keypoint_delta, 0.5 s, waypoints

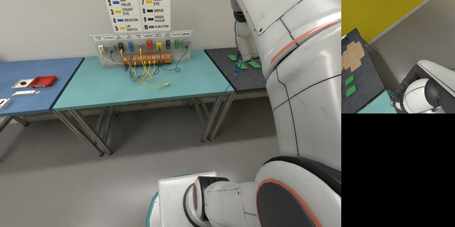R 294 200 535, 12 59 80, 72 50 -48, 0, tips 22 59 177, 23 74 179, 9 64 89, -14 61 79, -31 59 72. Base. Head -8 49. Camera 1407, 0 75 66, 100 0 0

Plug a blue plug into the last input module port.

R499413460522472514520475514t502527490i506472489m500500500r500500500l501500500 B500500500 E501500
